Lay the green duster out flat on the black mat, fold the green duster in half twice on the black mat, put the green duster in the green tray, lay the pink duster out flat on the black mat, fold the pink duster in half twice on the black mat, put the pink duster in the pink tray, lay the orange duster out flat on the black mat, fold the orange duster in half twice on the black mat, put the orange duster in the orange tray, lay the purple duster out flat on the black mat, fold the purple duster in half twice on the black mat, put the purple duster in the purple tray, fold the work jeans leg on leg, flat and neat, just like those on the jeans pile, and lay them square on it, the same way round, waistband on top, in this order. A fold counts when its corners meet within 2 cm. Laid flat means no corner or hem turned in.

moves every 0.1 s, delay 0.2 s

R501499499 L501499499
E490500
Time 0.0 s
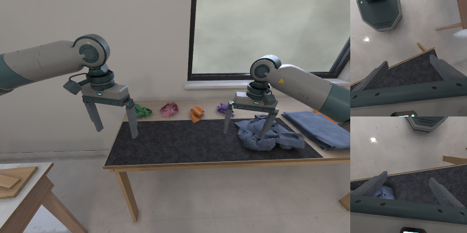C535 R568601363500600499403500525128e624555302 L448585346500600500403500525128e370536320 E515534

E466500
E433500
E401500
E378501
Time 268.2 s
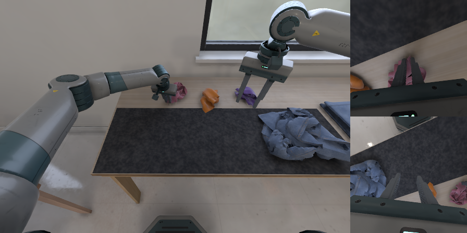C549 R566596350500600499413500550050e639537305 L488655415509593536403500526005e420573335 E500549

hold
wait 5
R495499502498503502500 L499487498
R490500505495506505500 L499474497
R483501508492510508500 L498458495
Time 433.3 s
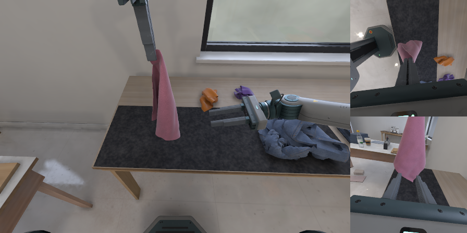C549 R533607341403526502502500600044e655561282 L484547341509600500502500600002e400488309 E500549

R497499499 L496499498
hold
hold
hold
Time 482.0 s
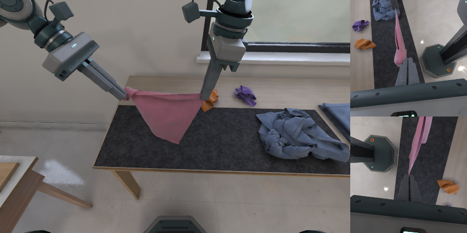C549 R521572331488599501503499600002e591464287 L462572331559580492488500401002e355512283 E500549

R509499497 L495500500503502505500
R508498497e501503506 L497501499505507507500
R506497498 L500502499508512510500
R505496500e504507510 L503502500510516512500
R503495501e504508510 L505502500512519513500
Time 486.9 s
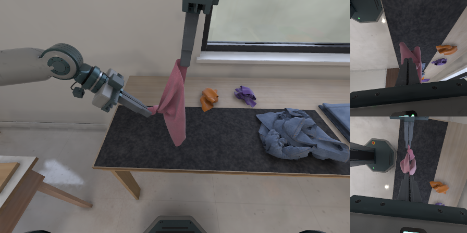C549 R506549339491600500503500600002e584467295 L478596335572570505491502600002e354547295 E500549

R496493502 L506516503502505474500
R496493502 L506517502502505474500
R496494502 L504517502502505474500e499557483
R497495501 L504514502502504478500
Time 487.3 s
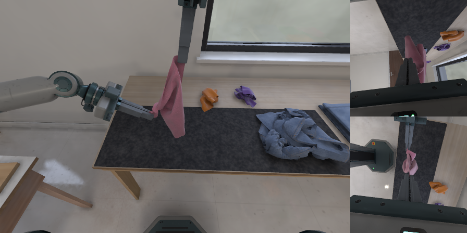C549 R504548340491600500503500600002e582466296 L480601336588547501498502600002e350563288 E500549

R498496500 L503510502502502483500
L503506501501501489500
R501498499
hold
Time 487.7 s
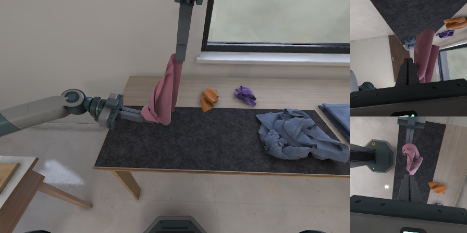C549 R503547341491600500503500600002e581467296 L481606337596527499502500600002e351577284 E500549

hold
hold
hold
hold
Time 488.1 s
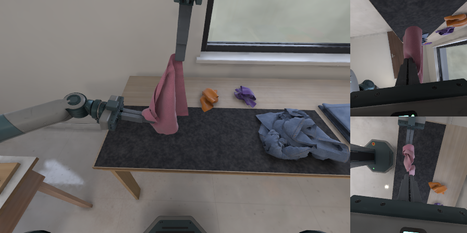C549 R503547341491600500503500600002e581467296 L481606337597525499502500600002e351579284 E500549

hold
hold
hold
hold
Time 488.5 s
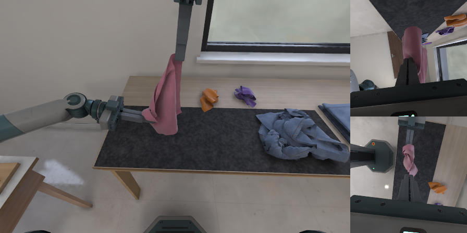C549 R503547341491600500503500600002e581467296 L481606337597525499502500600002e351579284 E500549

hold
hold
hold
hold
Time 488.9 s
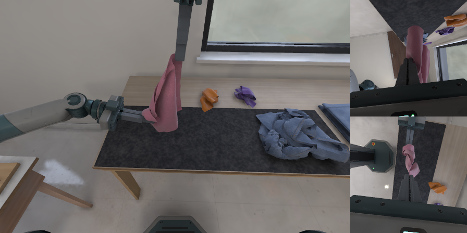C549 R503547341491600500503500600002e581467296 L481606337597525499502500600002e351579284 E500549

hold
hold
hold
hold
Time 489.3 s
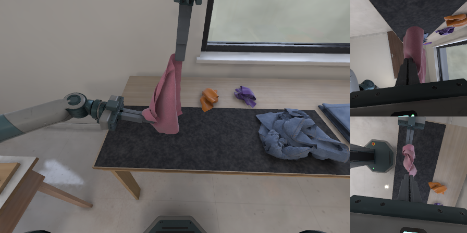C549 R503547341491600500503500600002e581467296 L481606337597525499502500600002e351579284 E500549

hold
hold
hold
hold
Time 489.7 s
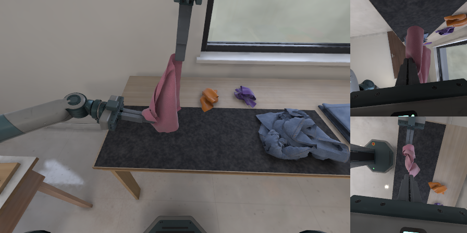C549 R503547341491600500503500600002e581467296 L481606337597525499502500600002e351579284 E500549

hold
hold
hold
hold
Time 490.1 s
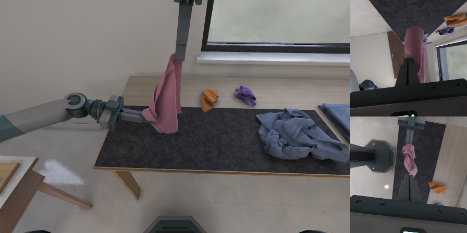C549 R503547341491600500503500600002e581467296 L481606337597525499502500600002e351579284 E500549

hold
hold
hold
hold
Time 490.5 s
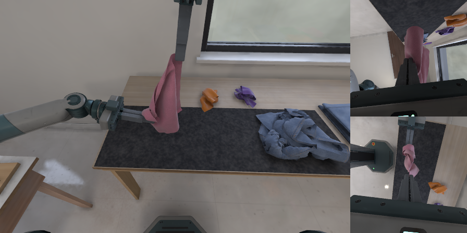C549 R503547341491600500503500600002e581467296 L481606337597525499502500600002e351579284 E500549

hold
hold
hold
hold
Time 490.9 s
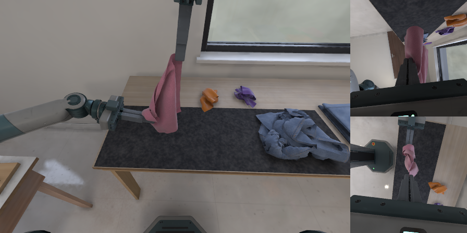C549 R503547341491600500503500600002e581467296 L481606337597525499502500600002e351579284 E500549

L495503499500501501514
L488507499500501501510
L479509499
L472510499
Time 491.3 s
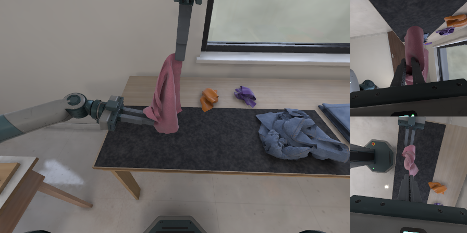C549 R503547341491600500503500600002e581467296 L479607337597525498502500600012e350579283 E500549

L467507500
L465503501
L463500502e489491483
L464498502
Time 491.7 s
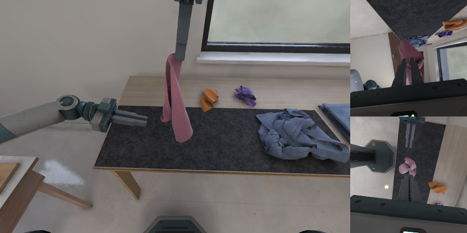C549 R503547341491600500503500600002e581467296 L469610337597526498502500600012e347579277 E500549

L469497503
L477496503
L486496502
hold
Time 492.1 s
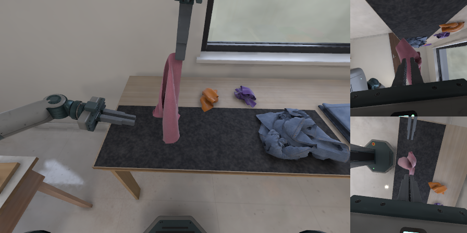C549 R503547341491600500503500600002e581467296 L459609338597526498502500600012e344576272 E500549

hold
L501499499
hold
hold
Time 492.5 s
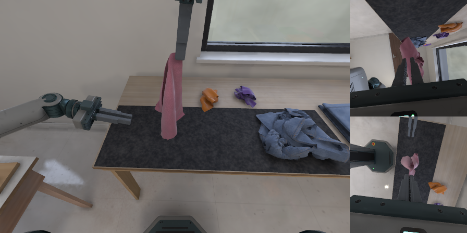C549 R503547341491600500503500600002e581467296 L457608339597526498502500600012e344576272 E500549

hold
hold
hold
hold
